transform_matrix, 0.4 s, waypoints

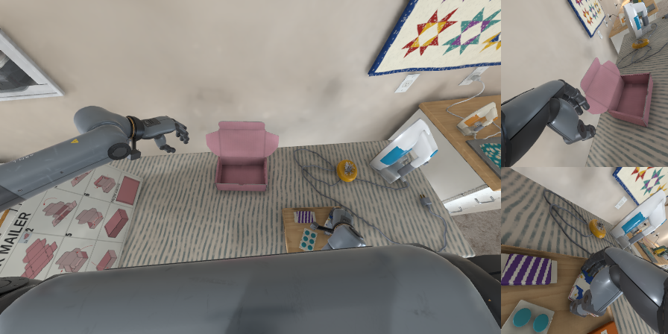R 272 -334 926, 0 -1 -100, 79 -62 1, 61, tips 17 7 123, 27 84 125, 6 85 125, -16 84 121. L 513 206 1178, 10 -11 -99, -69 71 -14, 32, tips 17 -22 124, 26 -71 124, 6 -71 125, -15 -71 121. Base. Head -5 59. Camera 117 -5 1662, 51 -4 -86, -8 -100 0
right matrix: 0.616 0.788 -0.002 0.272 0.788 -0.616 -0.015 -0.334 -0.013 0.007 -1.000 0.926; gripper: 0.061; thumb: 0.017 0.007 0.123; index: 0.027 0.084 0.125; middle: 0.006 0.085 0.125; ring: -0.016 0.084 0.121
left matrix: -0.719 -0.688 0.098 0.513 -0.695 0.711 -0.106 0.206 0.003 -0.144 -0.990 1.178; gripper: 0.032; thumb: 0.017 -0.022 0.124; index: 0.026 -0.071 0.124; middle: 0.006 -0.071 0.125; ring: -0.015 -0.071 0.121
base: 0.000 0.000 0.000
head: -0.079 1.032

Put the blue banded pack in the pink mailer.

right matrix: 0.616 0.788 -0.003 0.272 0.788 -0.616 -0.015 -0.334 -0.013 0.007 -1.000 0.938; gripper: 0.045; thumb: 0.017 0.026 0.122; index: 0.026 0.074 0.124; middle: 0.006 0.081 0.124; ring: -0.016 0.082 0.121
head: -0.077 1.031
